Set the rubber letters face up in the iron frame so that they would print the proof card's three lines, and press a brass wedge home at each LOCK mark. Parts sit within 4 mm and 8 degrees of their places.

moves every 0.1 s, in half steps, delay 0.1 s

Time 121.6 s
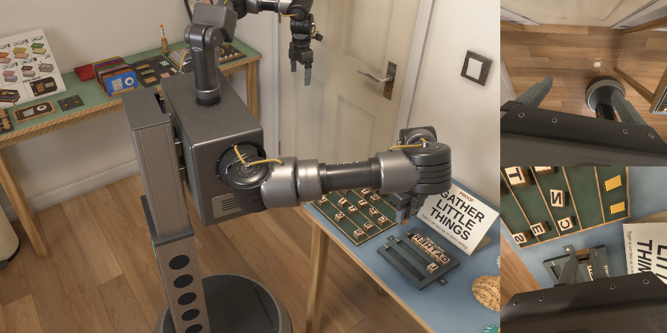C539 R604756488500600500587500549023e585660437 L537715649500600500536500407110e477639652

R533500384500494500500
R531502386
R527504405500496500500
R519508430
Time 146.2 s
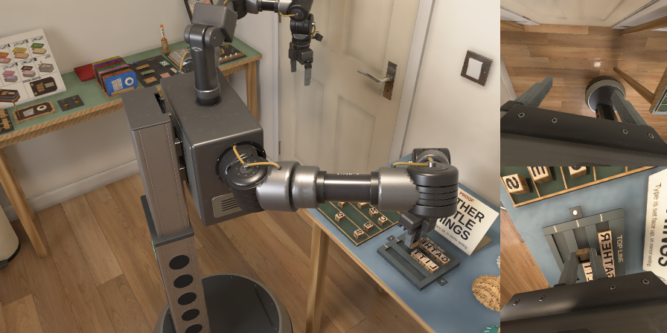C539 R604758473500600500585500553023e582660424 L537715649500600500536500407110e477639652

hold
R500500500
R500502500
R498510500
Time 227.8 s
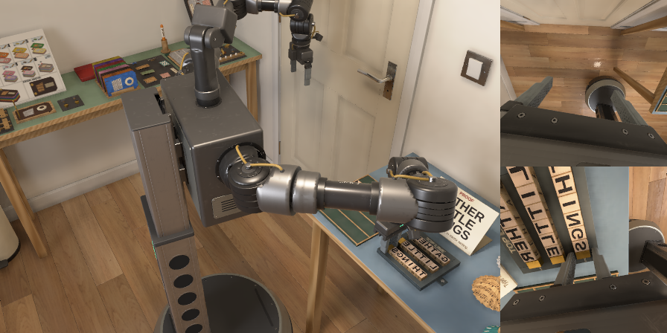C539 R589765476500600500415500447040e583668422 L537715649500600500536500407110e477640652

hold
R500496498
R500490498
R500486498
R500484500
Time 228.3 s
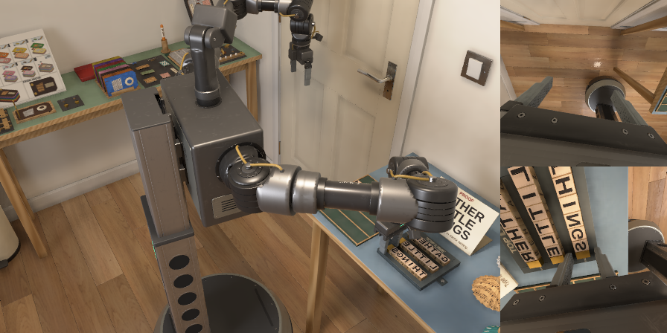C539 R589764476500600500415500447040e582667422 L537715649500600500536500407110e477640652

R500466500
R500442498
R505418487
R509404473e477424472
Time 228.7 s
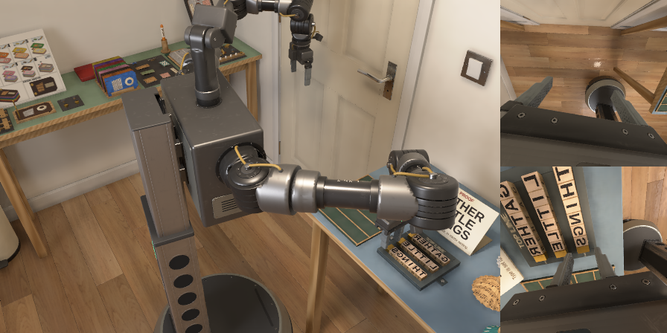C539 R589755475500600500415500447040e581661419 L537715649500600500536500407110e477640652

R517402454e468420459
R524410439e463436451
R524428437e461446450
R520442444e466454465
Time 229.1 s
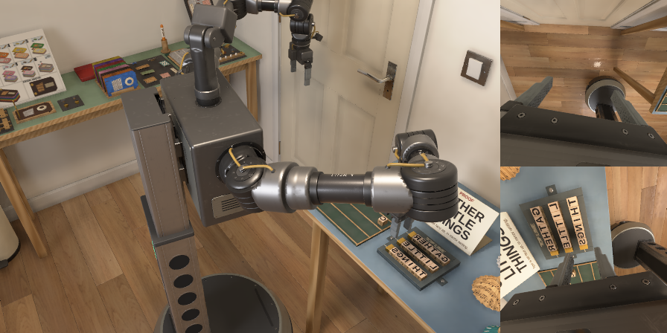C539 R593736465500600501415501447040e573646409 L537715649500600500536500407110e477640652

R514460462
R508478481
R503492494
R502498498
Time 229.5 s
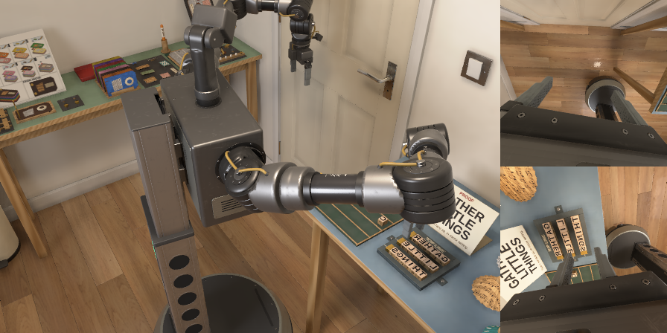C539 R595729458500600501415500447040e570643405 L537715649500600500536500407110e477640652

hold
hold
hold
hold
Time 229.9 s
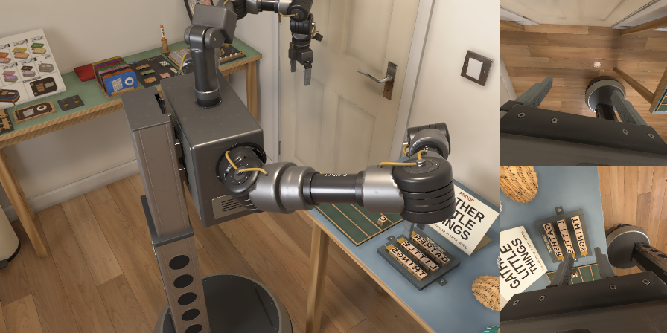C539 R596729458500600500415500447040e570642405 L537715649500600500536500407110e477640652

hold
hold
hold
hold
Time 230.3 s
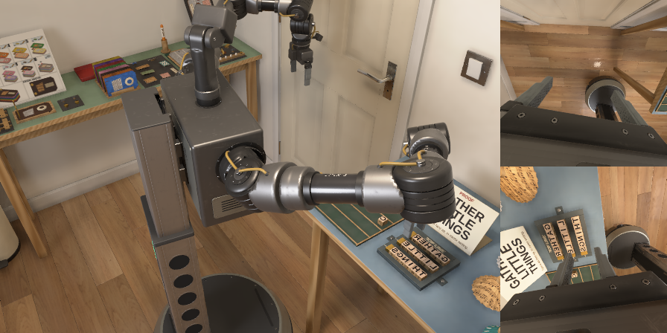C539 R596729458500600500415500447040e570642405 L537715649500600500536500407110e477640652

done
